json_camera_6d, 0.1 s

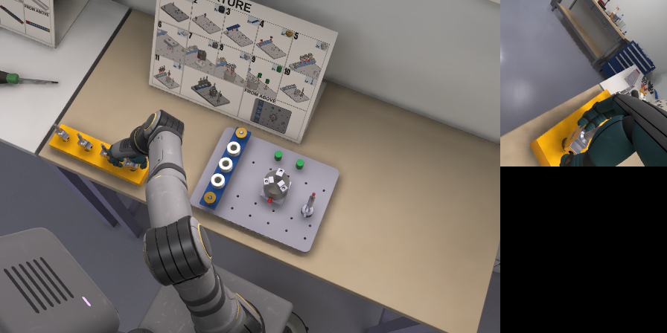R -276 -6 1159, 0 38 93, -99 -15 6, 40, tips 13 13 104, 18 66 105, 3 66 105. Base. Camera 1126, 1 -38 -93
{"arm": {"position": [-0.276, -0.006, 1.159], "rotation": [-0.158, 0.915, -0.371, -0.987, -0.148, 0.056], "gripper": 0.040, "thumb": [0.013, 0.013, 0.104], "index": [0.018, 0.066, 0.105], "middle": [0.003, 0.066, 0.105]}, "base": [0.000, 0.000, 0.000]}

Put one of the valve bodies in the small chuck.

{"arm": {"position": [-0.276, -0.006, 1.159], "rotation": [-0.158, 0.915, -0.371, -0.987, -0.148, 0.056], "gripper": 0.016, "thumb": [0.014, 0.023, 0.104], "index": [0.018, 0.060, 0.105], "middle": [0.003, 0.060, 0.105]}, "base": [0.000, 0.000, 0.000]}
